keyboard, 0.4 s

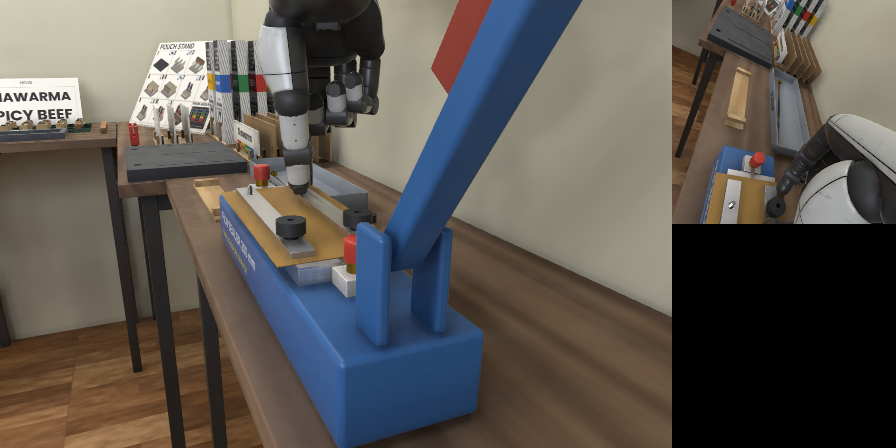R -35 102 507, 0 100 0, 4 0 100, 16, tips 21 40 177, 22 93 178, 8 62 105, -14 57 94, -30 56 85. Base. Camera 205, 0 31 95, 100 0 0

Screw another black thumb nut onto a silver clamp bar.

> x16 thumb 0 7 0 index 1 -6 0
